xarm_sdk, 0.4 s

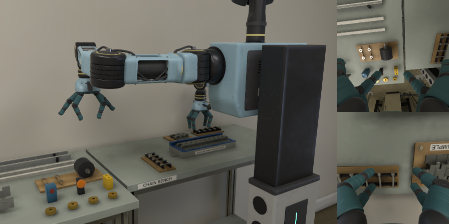R 551 -158 54, 0 0 -100, 3 100 0, 72, tips 19 -42 128, 19 46 130, -19 46 131, -19 -45 131. L 372 474 221, 0 0 -100, -11 -99 0, 112, tips 19 92 115, 19 -91 115, -19 -32 131, -19 31 132. Base. Camera -739 828 483, 83 -51 -22, -52 -85 1
right.set_servo_cartesian([551.4, -158.2, 54.1, 179.9, 0.1, 178.2])
right.set_gripper_position(545)
right.move_thumb(18.6, -42.2, 127.8)
right.move_index(18.6, 45.6, 130.5)
right.move_middle(-18.6, 45.9, 131.1)
right.move_ring(-18.6, -45.2, 130.5)
left.set_servo_cartesian([371.8, 474.2, 220.9, -180.0, 0.2, -6.0])
left.set_gripper_position(850)
left.move_thumb(18.6, 92.3, 114.7)
left.move_index(18.6, -91.4, 115.2)
left.move_middle(-18.6, -32.3, 131.2)
left.move_ring(-18.6, 31.2, 131.5)
base.move(0.0, 0.0, 0.0)

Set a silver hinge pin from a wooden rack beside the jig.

right.set_servo_cartesian([551.3, -158.2, 54.2, 179.9, 0.1, 178.2])
right.set_gripper_position(265)
right.move_thumb(18.6, -23.3, 109.2)
right.move_index(18.6, 25.8, 110.9)
right.move_middle(-18.6, 26.1, 111.3)
right.move_ring(-18.6, -26.4, 110.7)
left.move_thumb(18.6, 92.0, 114.7)
left.move_index(18.6, -91.4, 114.9)
left.move_middle(-18.6, -32.4, 131.1)
left.move_ring(-18.6, 31.3, 131.5)
